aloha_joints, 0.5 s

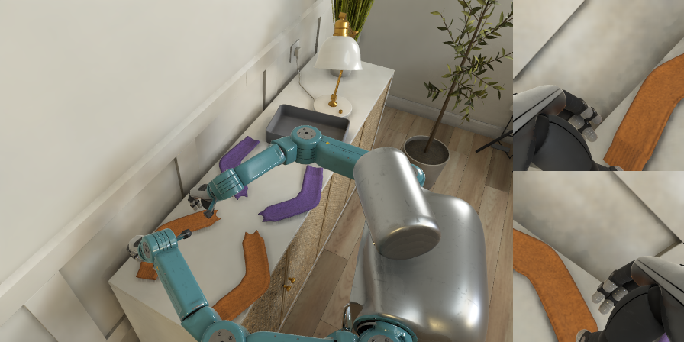R joints 101 21 -87 83 -130 87 -97, 658 -114 69, 1 0 -100, 93 -36 2, 35, tips 16 26 123, 21 79 125, 4 74 125. L joints 93 16 -68 57 56 -65 24, 731 102 70, 2 0 -100, -96 28 -2, 53, tips 15 -18 124, 21 -96 127, 4 -77 125. Torso joints 194. Base. Camera 237 571 1063, 23 -66 -72, -94 -33 0
[1.622, 0.272, -1.193, 1.003, 0.980, -1.132, 0.424, 0.56, 0.015, -0.018, 0.124, 0.021, -0.096, 0.127, 0.004, -0.077, 0.125, 1.757, 0.366, -1.518, 1.443, -2.276, 1.513, -1.692, 0.37, 0.016, 0.026, 0.123, 0.021, 0.079, 0.125, 0.004, 0.074, 0.125, 0.194, 0.000, 0.000, 0.000]

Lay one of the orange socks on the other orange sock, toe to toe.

[1.622, 0.273, -1.193, 1.003, 0.980, -1.132, 0.424, 0.43, 0.016, -0.027, 0.123, 0.021, -0.083, 0.126, 0.004, -0.074, 0.124, 1.758, 0.366, -1.518, 1.443, -2.276, 1.513, -1.692, 0.50, 0.015, 0.015, 0.124, 0.021, 0.079, 0.125, 0.004, 0.078, 0.125, 0.194, 0.000, 0.000, 0.000]
